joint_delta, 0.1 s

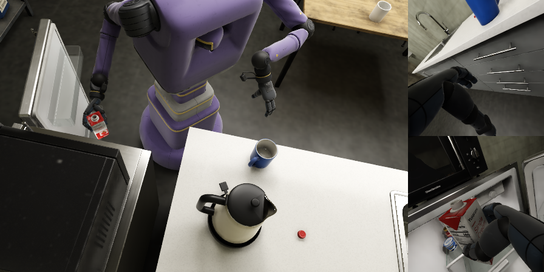R joints -54 -7 37 102 5 19 100, 98 -509 765, 90 1 -43, 1 -100 0, 49, tips 17 12 106, 26 77 107, 7 77 107. L joints 60 34 -81 123 22 -92 83, 429 101 874, 0 0 -100, -100 0 0, 83, tips 17 11 104, 26 -92 107, 7 -92 107. Torso joints 344. Camera 812 -587 1919, -33 33 -88, 57 82 10

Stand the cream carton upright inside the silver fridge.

R498503498499515508494485t503527494i500480497m500489499 L490499519516491481490500 T477
